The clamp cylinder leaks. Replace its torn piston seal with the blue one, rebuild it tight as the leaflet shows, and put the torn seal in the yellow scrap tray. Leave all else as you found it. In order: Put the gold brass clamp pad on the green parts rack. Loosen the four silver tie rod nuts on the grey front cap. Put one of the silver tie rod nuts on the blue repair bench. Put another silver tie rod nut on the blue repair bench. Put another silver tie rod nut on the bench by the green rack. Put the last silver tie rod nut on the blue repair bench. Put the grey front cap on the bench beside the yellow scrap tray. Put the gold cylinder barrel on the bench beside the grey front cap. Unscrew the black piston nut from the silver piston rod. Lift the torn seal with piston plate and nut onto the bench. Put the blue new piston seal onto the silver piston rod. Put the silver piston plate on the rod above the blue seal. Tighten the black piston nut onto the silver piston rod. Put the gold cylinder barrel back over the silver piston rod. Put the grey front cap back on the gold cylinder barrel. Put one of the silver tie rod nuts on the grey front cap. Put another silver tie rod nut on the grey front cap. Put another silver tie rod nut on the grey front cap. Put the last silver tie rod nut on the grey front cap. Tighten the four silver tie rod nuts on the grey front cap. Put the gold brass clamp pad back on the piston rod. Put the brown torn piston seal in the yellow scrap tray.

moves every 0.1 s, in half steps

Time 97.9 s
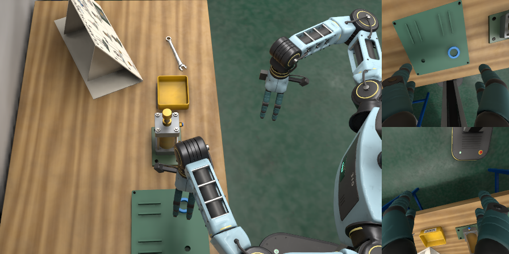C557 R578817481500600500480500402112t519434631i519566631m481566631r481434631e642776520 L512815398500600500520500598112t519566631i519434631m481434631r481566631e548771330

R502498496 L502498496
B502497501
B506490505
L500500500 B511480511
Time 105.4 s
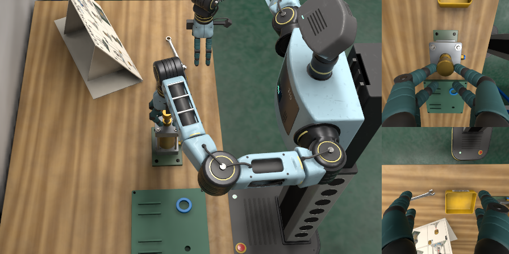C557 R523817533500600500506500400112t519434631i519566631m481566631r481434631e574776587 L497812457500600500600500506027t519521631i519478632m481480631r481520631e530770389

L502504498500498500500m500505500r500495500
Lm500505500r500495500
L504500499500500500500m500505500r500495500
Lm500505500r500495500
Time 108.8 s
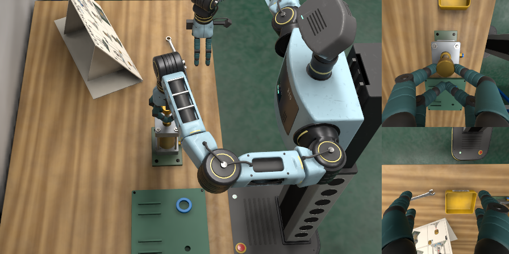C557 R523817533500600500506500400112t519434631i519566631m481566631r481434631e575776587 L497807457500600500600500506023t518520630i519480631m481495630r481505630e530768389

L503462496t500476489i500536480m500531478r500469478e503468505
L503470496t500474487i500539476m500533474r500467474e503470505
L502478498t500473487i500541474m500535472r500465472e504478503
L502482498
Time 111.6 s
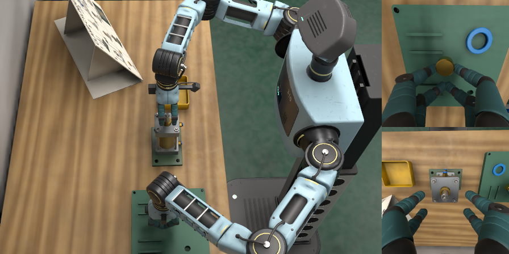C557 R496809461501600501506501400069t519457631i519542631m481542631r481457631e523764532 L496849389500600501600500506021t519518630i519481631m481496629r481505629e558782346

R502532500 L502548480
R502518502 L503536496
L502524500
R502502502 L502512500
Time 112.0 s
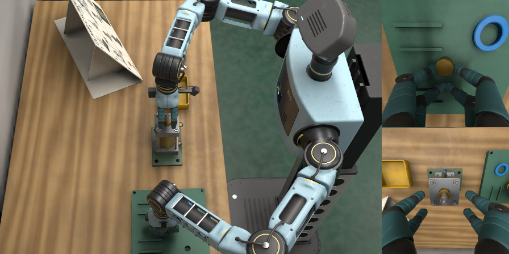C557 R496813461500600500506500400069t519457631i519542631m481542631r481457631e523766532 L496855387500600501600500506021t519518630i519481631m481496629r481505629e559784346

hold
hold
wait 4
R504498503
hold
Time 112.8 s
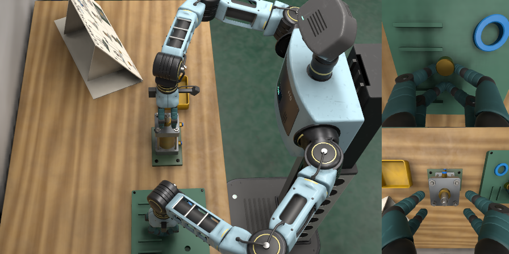C557 R496813461500600500506500400069t519457631i519542631m481542631r481457631e523766533 L496855387499600501600501506021t519518630i519481631m481496629r481505629e559784346

hold
hold
L502498500500500500500
hold
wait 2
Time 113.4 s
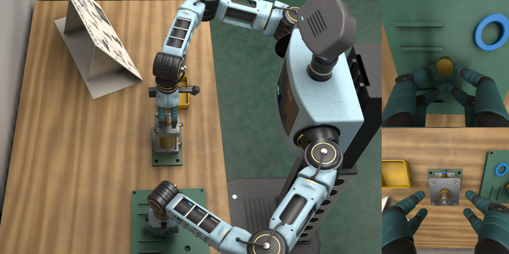C557 R496813461500600500506500400069t519457631i519542631m481542631r481457631e523766533 L496855387499600501600501506021t519518630i519481631m481496629r481505629e559784345

R504510503 L504500503t499478491i500536479m500530478r500469478
R502524502 L504502503498498498500t500491497i500517494m500514493r500486493
R501542504 L504502503498500498500t500501500i500499500m500499500r500501500
R501552504 Lt501502500i500497500m500496500r500504500
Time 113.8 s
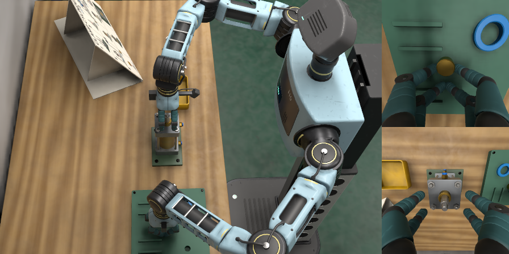C557 R497817461500600500506500400069t519457631i519542631m481542631r481457631e523767533 L496855387500600500600500506025t519521630i519480631m481494630r481507630e559784346

R501548504 L502502502t500503500i500495500m500494500r500506500
R496538501 L502498502t500514500i500485500m500476500r500523500
R468522489 L502486502t500519500i500481500m500475501r500524501
R437510479 L504468503t499518500i500481500r500523501
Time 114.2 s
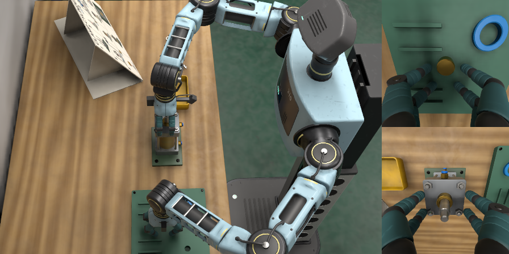C557 R495823461500600500506500400069t519457631i519542631m481542631r481457631e522771533 L496855387500600500600500506048t519533630i519469631m481476631r481524631e559784346

R413502478 L506442511500508500500t499503500i500494500m500490500r500512500
R409500487 L514420523500516500500t500494500i500503500r500504500
R432500513 L524406544500532500500
R465500532t499507500 L533400560500544500500r500499500
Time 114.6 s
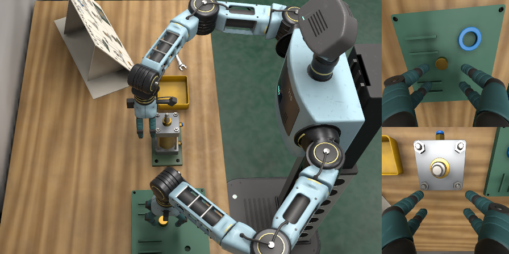C557 R480824459501600500506500400071t519456631i519542631m481542631r481457631e521771524 L498841392500600500600500495053t519534630i519465631m481467631r481534631e559781345

R519500537499500504500 L538398571500554500500
R568496528t500501500 L545396577500558498500r500499500
R596496518 L544400574500556498500
R610498512t500499500 L541410568500550498500
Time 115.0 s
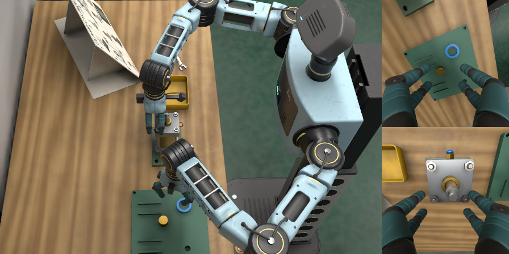C557 R489823463499600500506500400072t519457631i519546630m481542631r481457631e522771532 L505824403499600501593501463051t519533630i519466631m481467631r481534631e557776346

R608500512i500495501 L533424556500542498500
R604500509i500497501 L525438548500534498500
R588502510i500499500m500495501 L518460532500522498500
R571502511i500494501 L512474521500512500500
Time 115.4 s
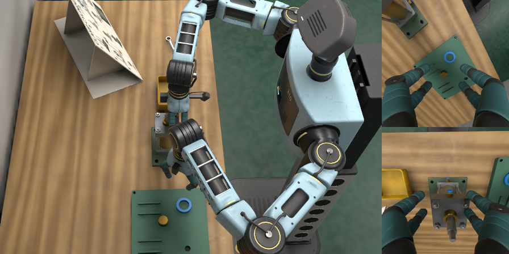C557 R505823465498600499506500400071t519457631i519544631m481545631r481457631e524771539 L509815411500600501584500446051t519533630i519466631m481467631r481533631e553773349

R558500504501496496500i500498500e505478507 L508488512500506500500e495490503
R559502500e517394495 L505490507500504500500
R544500493503498496500m500491501e526352473 L505492507500504500500
R523498476m500495500e520376453 L505494505
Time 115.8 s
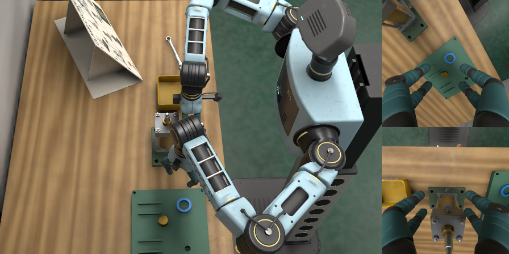C557 R514824464500600500508500400070t519457631i519543631m481543631r481457631e526758539 L510813412500600501583500444051t519533630i519466631m481467631r481533631e553771350

R486496471500504500500m500499500e508440453
R446498473
R415498485
R402500492
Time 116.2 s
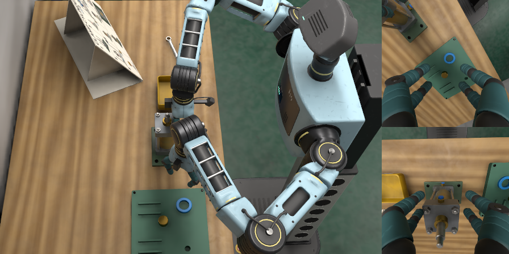C557 R505823460500600500506500400070t519457631i519543631m481542631r481452631e526751532 L510813412500600501583500444051t519533630i519466631m481467631r481533631e553771350

R395500493r500508501
R397500493
R394500490t499506501r500502500
R396500489r500506500
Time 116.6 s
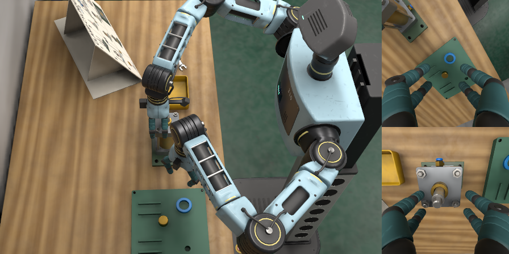C557 R488823459501600500506500400071t519456631i519543631m481542631r481456631e524756526 L509813412500600501583500444051t519533630i519466631m481467631r481533631e553771350

R419500506
R445498530r500501500
R498502538t499506500
R548500532t499501500r500499500
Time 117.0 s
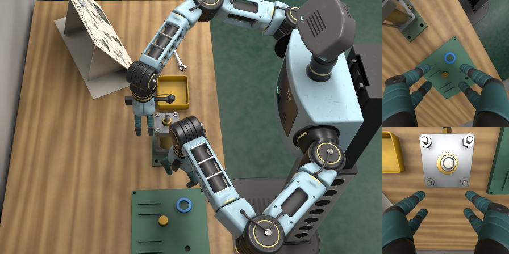C557 R480824462500600500506500400069t519458631i519543631m481542631r481458631e523758524 L509814411500600501583500444051t519533630i519466631m481467631r481533631e553771350

R588496520
R603496513
R612498513
R608498512i500495501
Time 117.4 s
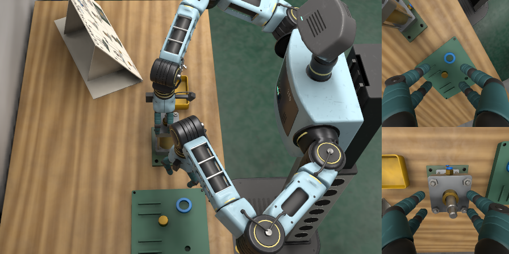C557 R496823464498600499506500400071t518457631i519544631m481548631r481457631e526754533 L509813412500600501583500444051t519533630i519466631m481467631r481533631e553771350

R612504511
R612502511
R589500496i500496500
R558502475i500499500m500494501
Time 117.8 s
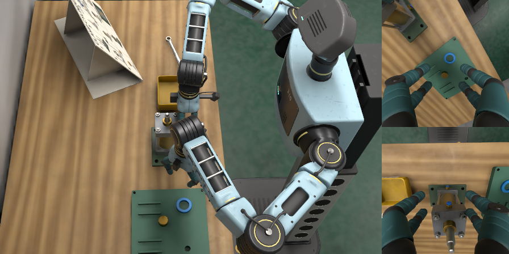C557 R513823464499600500506500400069t518457631i519542631m481545631r481457631e528751538 L510813412500600501583500444051t519533630i519466631m481467631r481533631e553771350

R503500466
R453500472i500501500m500498500
R418500483
R402500492
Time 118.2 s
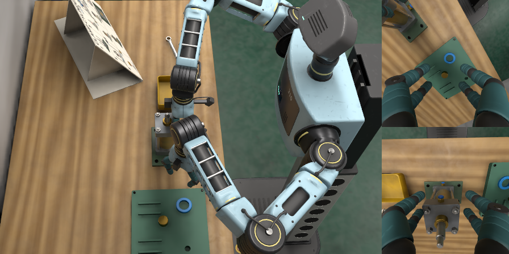C557 R505823460500600500506500400070t518457631i519543631m481542631r481452631e526752532 L510813412500600501583500444051t519533630i519466631m481467631r481533631e553771350

R396500491r500508501
R397500493m500501500
R391500492t499505500i500499500m500498500
R392500490t500509500i500489499m500488499r500516500
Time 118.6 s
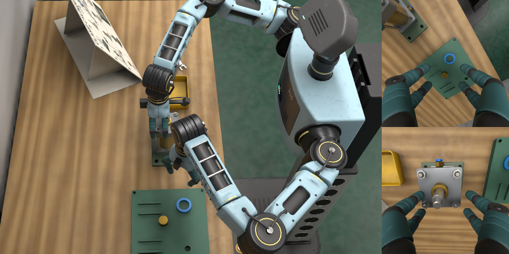C557 R488823459501600500506500400070t519456631i519542631m481542631r481456631e524757526 L510813412500600501583500444051t519533630i519466631m481467631r481533631e553771350

R418500493t500513499i500479498m500479498r500524498
R447496497t499504500i500503500m500504500r500499500
R480500496t499502500r500491500
Rt500495500
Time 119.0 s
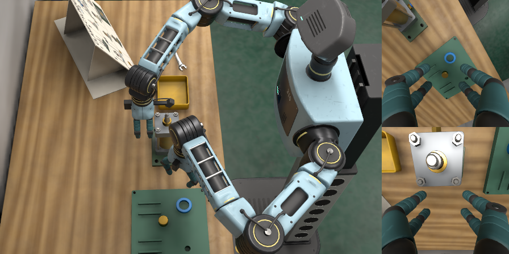C557 R479824458501600500506500400065t519459631i519540631m481540631r481461631e523759521 L509813412500600501583500444051t519533630i519466631m481467631r481533631e553771350

Rm500506500
Ri500502500
Rt500499500
hold
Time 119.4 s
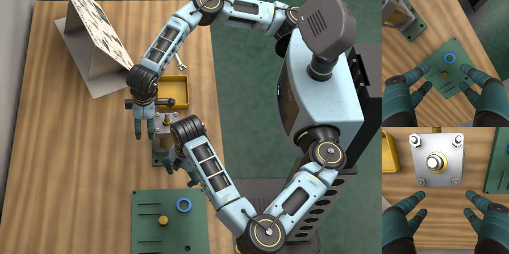C557 R479823458500600500506500400070t519457631i519543631m481543631r481457631e523759521 L510813412500600501583500444051t519533630i519466631m481467631r481533631e553771350

R500500502 L499500506
hold
hold
hold
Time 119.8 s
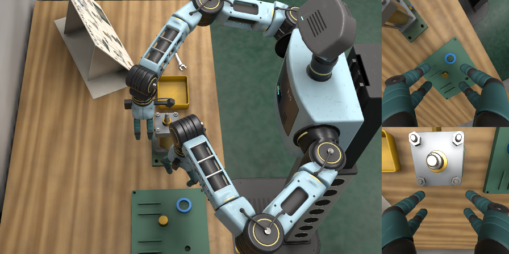C557 R479824458500600500506500400070t519457631i519543631m481543631r481457631e523759521 L509813412500600501583500444051t519533630i519466631m481467631r481533631e552771350

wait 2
Lt500503501i500497501m500497501r500503501
Lt500513503i500488503m500487503r500513503
Lt500521503i500476502m500476502r500524502
Lt500525500i500473499m500472499r500528499
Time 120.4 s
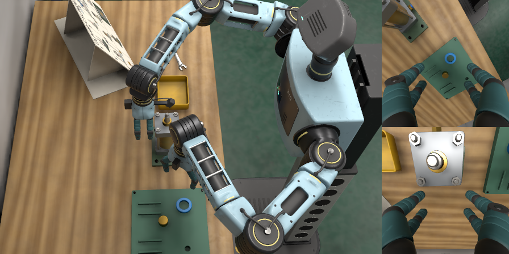C557 R479824458500600500506500400070t519457631i519543631m481543631r481457631e523759521 L509813412500600501583500444084t519550634i519450634m481451634r481550634e552771350

Lt500520498i500479498m500479498
Lr500512498
hold
Lr500502499
R503498505 Lt500497500i500503500m500503500r500497500
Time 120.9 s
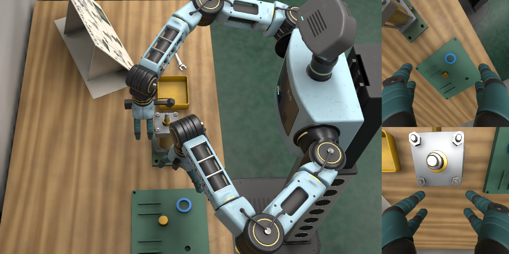C557 R479824458500600500506500400070t519457631i519543631m481543631r481457631e523759521 L509813412500600501583500444112t519566632i519434631m481434631r481566631e552771350

R502498519 Lt500488500i500512500m500512500r500488500
R503500537
R528500543 Lt500490499i500510499m500510499r500490499
R561500531e510478549 Lt500490499i500510499m500510499r500490499
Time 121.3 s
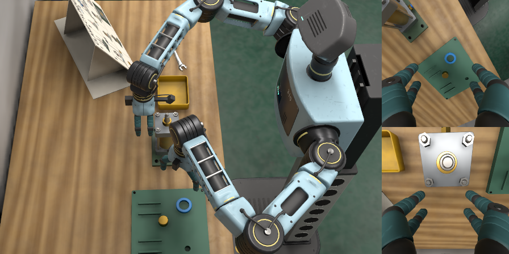C557 R480824462499600500506500400070t519457631i519543631m481543631r481457631e523759525 L509813412500600501583500444091t519553632i519446631m481446632r481554632e552771350

R590500519 Lt500490497i500511498m500510498r500490499
R606500512 Lt500488490i500512492m500511492r500489493
R614498513i500492500 Lt500483483i500515486m500514486r500487487
R612500513i500492500 Lt500485484i500516483m500516483r500484483
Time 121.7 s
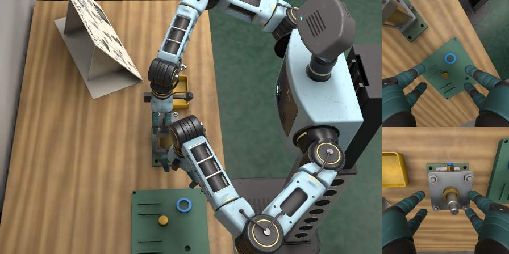C557 R492823464498600499505499400074t519457631i519547631m481546631r481457631e526754534 L509813412500600501583500444065t519540625i519458627m481458627r481543628e552771350

R612502513i500496500m500492500 Lt501490488i500513486m500513486r500487485
R610502510i500491501m500496500 Lt501492493i500509490m500510490r500490489
R581500492m500497500 Lt500491497i500508495m500509495r500491494
R551502472i500499500m500491501 Lt500490499i500509497m500509497r500491497
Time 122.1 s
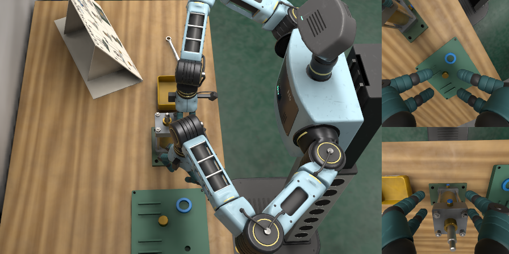C557 R511824465498600500505500400069t519457631i519542631m481547630r481457631e528751538 L509813412500600501583500444031t519523609i519475610m481475611r481526610e552771350

R493498464i500501500 Lt500495500i500510499m500509499r500490499
R444500472m500499500 Lt500496500i500506499m500506499r500494499
R413500484 Lt500499500i500502500m500503500
R399500494m500501500 Lt500497499i500503498m500503498r500497498
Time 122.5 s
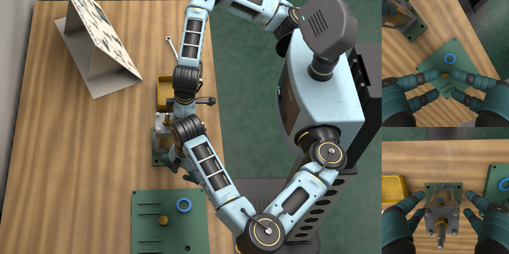C557 R507823460500600500505500400069t519457631i519542631m481542631r481452631e526752532 L510813412500600501583500444017t519516609i519483609m481483609r481517609e552771350

R395500493r500506501 Lt500499500i500502500m500502500r500498500
R397500495 Lt500498498i500503498m500503498r500497498
R394500490 Lt500500501i500500501m500501501r500499501
R398500491r500507500 Lt500500501
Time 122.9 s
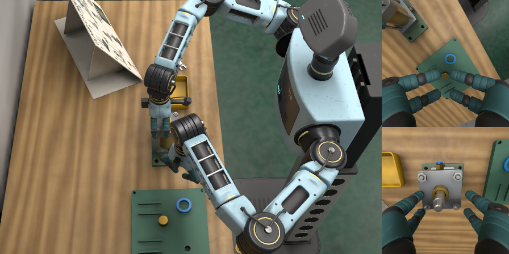C557 R489823459501600500506500400070t519456631i519542631m481543631r481455631e524757526 L509813413500600501583500444013t519514608i519485608m481486608r481515608e552771350

R426500511r500503500
R457500532r500501500
R510502539t499503501
R559500531
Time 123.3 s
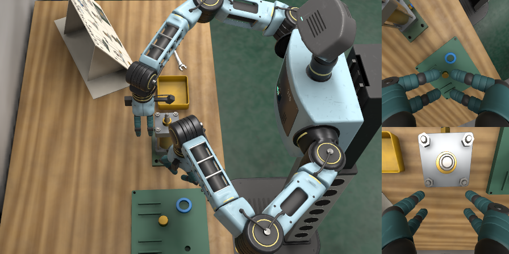C557 R479824462500600500506500400070t519457631i519542631m481543631r481457631e523758525 L509814412500600501583500444014t519515609i519485609m481485609r481515609e552771350

R592498519
R605498514
R611498515e516474540
R608500512i500494501
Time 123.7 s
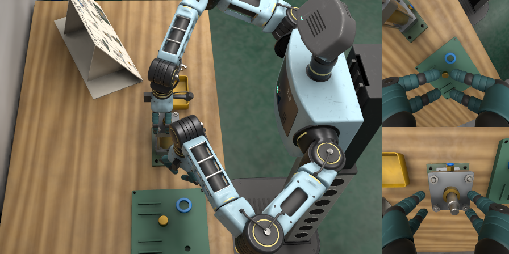C557 R494823464499600499505499400071t518457632i519545631m481550630r481457631e526754534 L509813412500600501583500444014t519515609i519485609m481485609r481515609e552771350

R612500513m500492501
R610500510i500490501
R581500492i500495500m500497500 L503498505
R551502472i500499500m500490501
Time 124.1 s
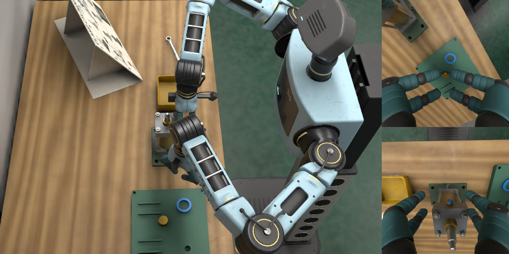C557 R511824465499600500506500400068t518457632i519542631m481547631r481457631e528751538 L509813412500600501583500444014t519515609i519485609m481485609r481515609e552771350

R495498464i500501500
R446498473m500499500
R413500486
R399500494
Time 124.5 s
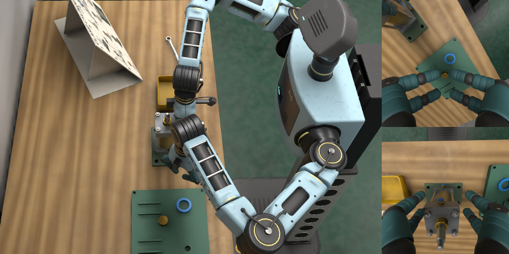C557 R507823460500600500505500400069t518457632i519542631m481542631r481451631e526752532 L510813412500600501583500444014t519515609i519485609m481485609r481515609e552771350

R393502492m500501500
R397500493
R394500490r500502500
R395500493
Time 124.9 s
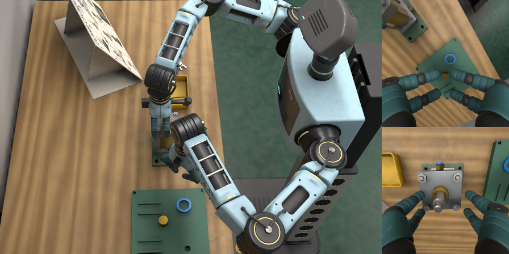C557 R489823459501600500506500400070t518457632i519542631m481543631r481455631e524756526 L509813413500600501583500444014t519515609i519485609m481485609r481515609e552771350

R424502511t500501499r500503500
R454500534t498507500
R510502539t500503500r500499500
R559498531
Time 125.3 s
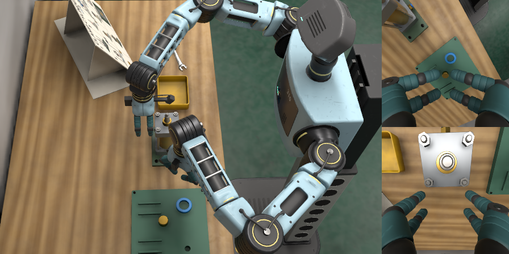C557 R479824462500600500506500400069t518458631i519542631m481543631r481457631e523758525 L509814412500600501583500444014t519515609i519485609m481485609r481515609e552771350

R592498519t500499500
R605498514t500499500
R612498513
R608500512i500494500e514478531
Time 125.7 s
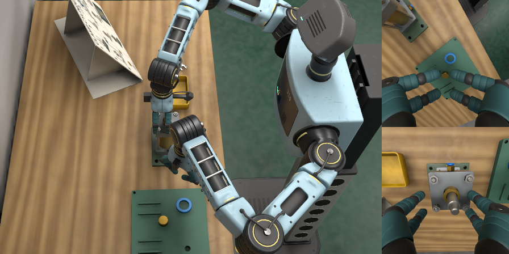C557 R494823464499600499505499400072t518457631i519545631m481550631r481457631e526754534 L509813412500600501583500444014t519515609i519485609m481485609r481515609e552771350

R612500513i500496500m500492500e515478528
R612502511i500490500e512482521
R583500493i500494500m500497500e505488497
R551502472i500499500m500490501
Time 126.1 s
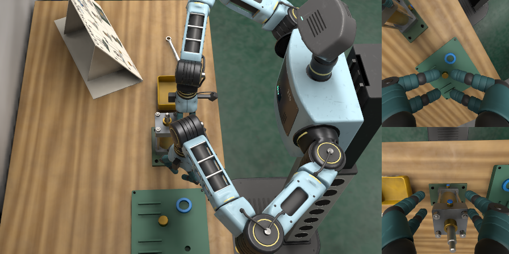C557 R512824465499600500505500400068t518457631i519541631m481547630r481457631e528751538 L509813412500600501583500444014t519515609i519485609m481485609r481515609e552771350

R493498466i500502500
R444498472m500499500
R413500484
R400500492r500501500
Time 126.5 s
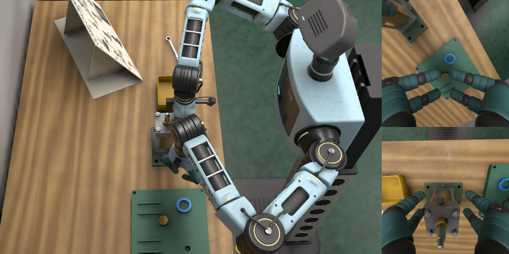C557 R507823460500600500505500400069t518457631i519542631m481542631r481452631e526752532 L510813413500600501583500444014t519515609i519485609m481485609r481515609e552771350

R395500493r500506500
R397500495r500504500
R393500492t499506500r500503500
R396500491r500508501
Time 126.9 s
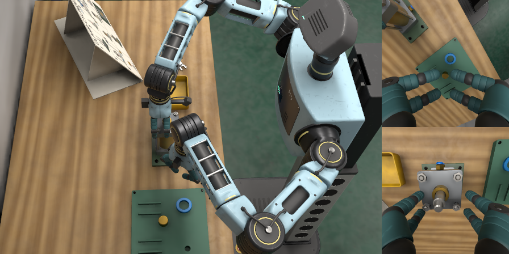C557 R489823459501600500506500400070t519456631i519543631m481543631r481455631e524756526 L509813413500600501583500444014t519515609i519485609m481485609r481515609e552771350

R426500495t500501500r500503500
Rt499507501r500500501
Rr500499500
Rt500501500
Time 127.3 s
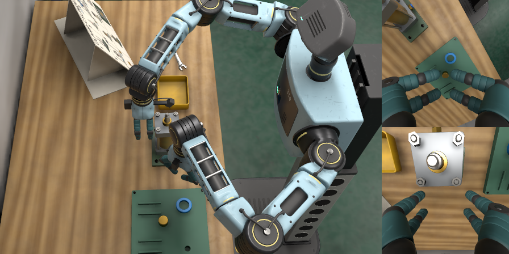C557 R479824458501600500506500400069t519457631i519543631m481543631r481458631e523759521 L509814412500600501583500444014t519515609i519485609m481485609r481515609e552771350

R504498503t500499500
Rt500499500
hold
hold
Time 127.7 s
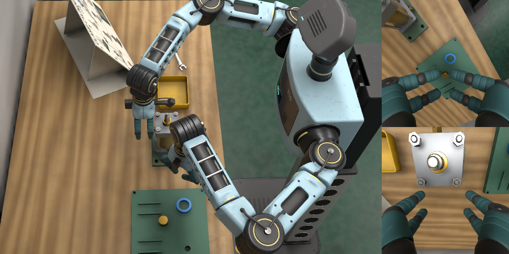C557 R479824458500600500506500400070t519457631i519543631m481543631r481457631e523759521 L509813412500600501583500444014t519515609i519485609m481485609r481515609e552771350

R502500500
hold
hold
hold
R501500523
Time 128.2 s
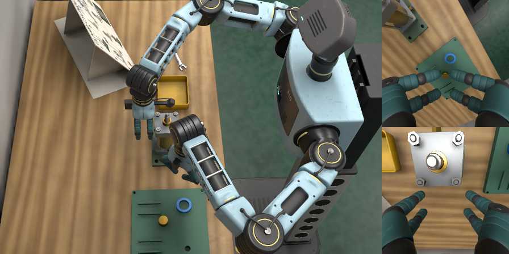C557 R479824458500600500506500400070t519457631i519543631m481543631r481457631e523759521 L509813412500600501583500444014t519515609i519485609m481485609r481515609e552771350

R506500540
R534500542
R568498528
R593498515
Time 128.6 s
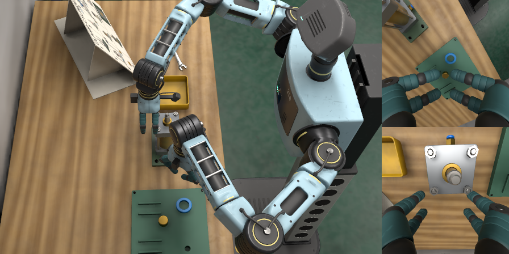C557 R483824463499600499506499400072t519457631i519545631m481543631r481457631e524757528 L509813412500600501583500444014t519515609i519485609m481485609r481515609e552771350

R608500510
R612498513i500493501
R610500512i500494501
R610500512m500492501
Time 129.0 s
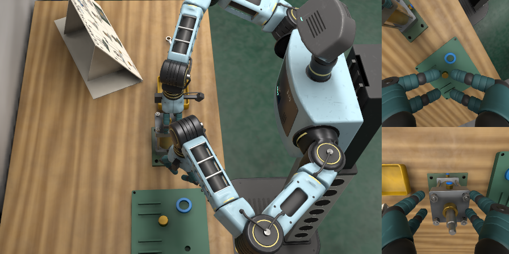C557 R502824464499600500505500400074t519457631i519547631m481545631r481457631e526753536 L509813412500600501583500444014t519515609i519485609m481485609r481515609e552771350

R604500509i500490501e511482517
R574500487i500497500e502484488
R537500469i500501500m500490501
R481498465
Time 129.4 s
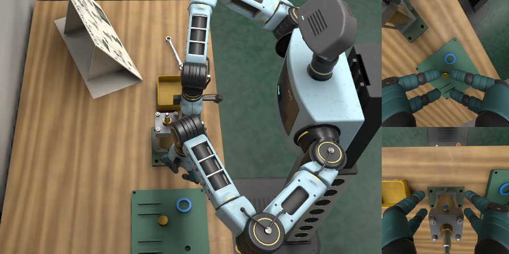C557 R514824463499600500506500400068t519457631i519541631m481543631r481457631e528750536 L510813413500600501583500444014t519515609i519485609m481485609r481515609e552771350

R438500475m500499500
R411500488m500501500
R395500493
R393500492r500506501
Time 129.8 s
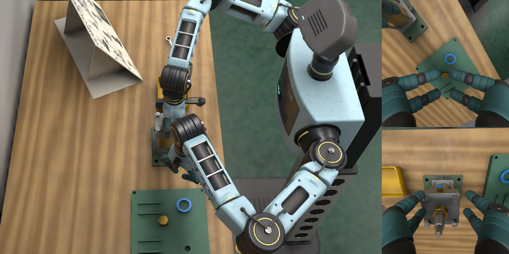C557 R500824460501600501505501400074t520453631i519543631m481542631r481455631e525753530 L509813413500600501583500444014t519515609i519485609m481485609r481515609e552771350

R395500493r500504500
R394502490t498506501
R401500494t499503500r500508500
R431500517r500502500
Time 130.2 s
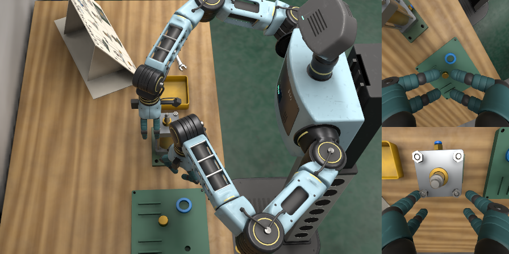C557 R482823459501600500506500400073t519453631i519543631m481542631r481458631e523758523 L509813413500600501583500444014t519515609i519485609m481485609r481515609e552771350

R466500534t499508500
R521502537t500502500r500499500
R568498528
R596498518t500499500r500499500
